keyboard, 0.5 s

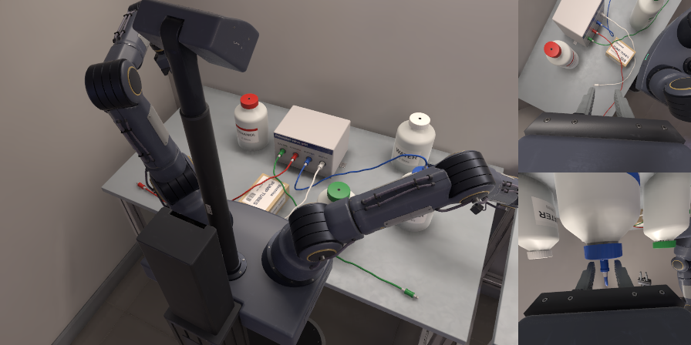R 422 944 853, -71 28 65, -67 1 -74, 36. L -255 721 1037, 32 95 -2, -5 0 -100, 36. Base. Camera 1176, -5 73 68, 100 7 0

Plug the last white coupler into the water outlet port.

R> d18 r10 s18
